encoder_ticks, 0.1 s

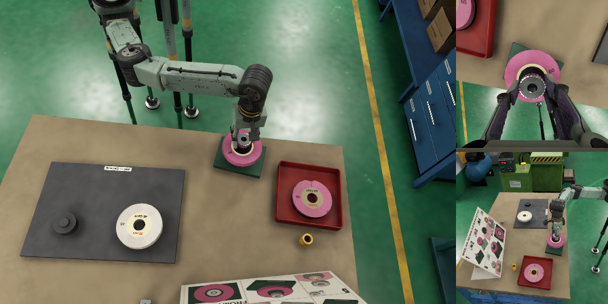R joints -29 108 -82 52 100 -107 -117, 580 533 126, 0 0 -100, 35 -94 0, 44. Torso joints 577. Camera 1104 542 951, -49 -5 -87, -22 97 7
1718,3275,1114,2637,3184,831,716,44,577

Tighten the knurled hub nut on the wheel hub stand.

1722,3281,1103,2641,3196,838,1000,35,577
